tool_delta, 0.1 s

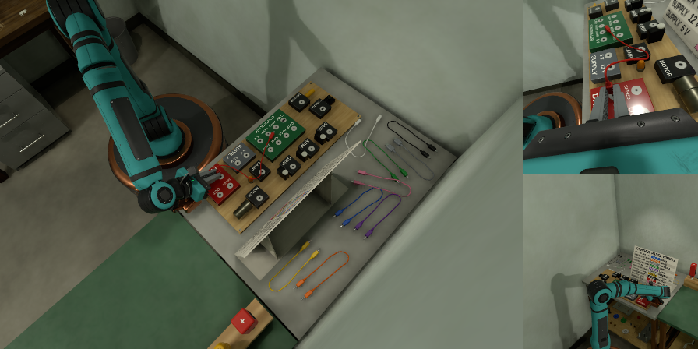R -222 957 459, 58 58 57, 70 0 -72, 11. Camera 1019, -6 90 43, 100 7 0

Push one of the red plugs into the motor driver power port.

R499500501500500500489
